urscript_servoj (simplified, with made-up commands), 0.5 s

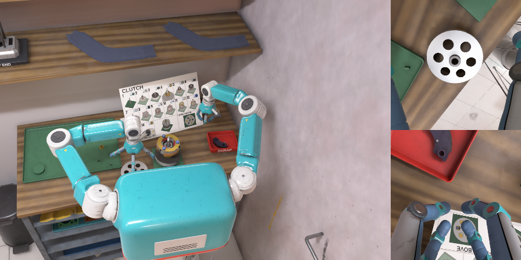R joints 106 47 -119 69 126 -66 -41, 576 -269 128, 0 1 -100, 34 94 1, 24, tips 0 -19 123, 19 0 123, 0 19 123, -19 0 123. L joints 82 46 -65 120 -87 95 -9, 362 120 155, -1 0 -100, -15 -99 0, 126, tips 0 86 115, 102 0 103, 0 -102 102, -100 0 104. Torso joints 411. Base. Camera -672 176 1555, 63 -20 -75, -21 -97 9
right: servoj([1.8510, 0.8161, -2.0695, 1.2041, 2.1969, -1.1476, -0.7191])
right: rq_move(206)
right: set_thumb([0.000, -0.019, 0.123])
right: set_index([0.019, 0.000, 0.123])
right: set_middle([0.000, 0.019, 0.123])
right: set_ring([-0.019, 0.000, 0.123])
left: servoj([1.4315, 0.8012, -1.1370, 2.0873, -1.5255, 1.6507, -0.1535])
left: rq_move(0)
left: set_thumb([0.000, 0.086, 0.115])
left: set_index([0.102, 0.000, 0.103])
left: set_middle([0.000, -0.102, 0.102])
left: set_ring([-0.100, 0.000, 0.104])
set_torso([0.411])
set_base([0.000, 0.000, 0.0000])

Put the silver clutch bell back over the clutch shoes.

right: servoj([1.8512, 0.8165, -2.0698, 1.2050, 2.1964, -1.1471, -0.7184])
right: rq_move(205)
right: set_thumb([0.000, -0.018, 0.123])
right: set_index([0.018, 0.000, 0.123])
left: servoj([1.3258, 0.7818, -1.2249, 2.0938, -1.6764, 1.5796, -0.1726])
left: set_thumb([0.000, 0.081, 0.117])
left: set_index([0.093, 0.000, 0.110])
left: set_middle([0.000, -0.092, 0.110])
left: set_ring([-0.093, 0.000, 0.110])
set_base([0.000, 0.000, -0.0002])
